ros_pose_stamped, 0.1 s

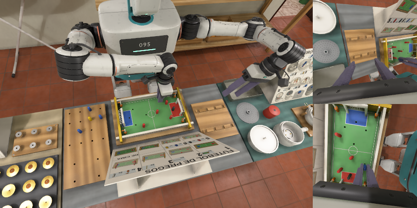R 304 50 44, 0 0 -100, -100 0 0, 12. L 391 363 139, 0 -34 -94, 0 -94 34, 76. Base. Camera 672 -116 747, -43 18 -89, 23 97 8
right_pose: {position: {x: 0.3043, y: 0.0496, z: 0.0439}, orientation: {x: 0.707, y: -0.708, z: 0.000, w: 0.002}}
right_gripper: {position: 0.0122}
left_pose: {position: {x: 0.3905, y: 0.3633, z: 0.1388}, orientation: {x: 0.985, y: 0.001, z: 0.002, w: 0.171}}
left_gripper: {position: 0.0764}
base: {forward: 0.0000, left: 0.0000, turn_left: 0.000}

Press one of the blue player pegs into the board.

right_pose: {position: {x: 0.3055, y: 0.0491, z: 0.0357}, orientation: {x: 0.707, y: -0.708, z: 0.000, w: 0.000}}
right_gripper: {position: 0.0003}
left_pose: {position: {x: 0.3904, y: 0.3633, z: 0.1387}, orientation: {x: 0.985, y: 0.001, z: 0.002, w: 0.171}}
